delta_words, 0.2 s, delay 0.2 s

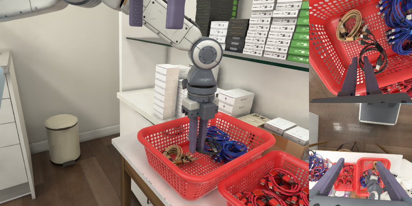R -3 -10 274, 0 100 0, -54 0 84, 80. L 127 292 457, 6 100 1, 93 -6 36, 14. Camera 392, 2 36 93, 100 -5 0

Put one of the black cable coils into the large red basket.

R right 0 L right 3 down 11 away 4 tipaway 1 cw 7 tipright 2 close 4
